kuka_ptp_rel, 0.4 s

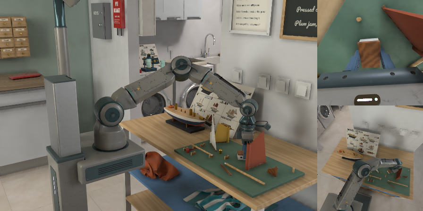R joints 10 59 -41 77 41 59 -16, 577 -337 34, 0 1 -100, -68 -73 -1, 45. Torso joints 553. Camera -511 -1269 671, 53 80 -28, 84 -55 0

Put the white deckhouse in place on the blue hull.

PTP_REL {A1 -0.42, A2 -1.99, A3 -0.73, A4 0.03, A5 -1.18, A6 1.76, A7 0.63}
GRIP(34.8)
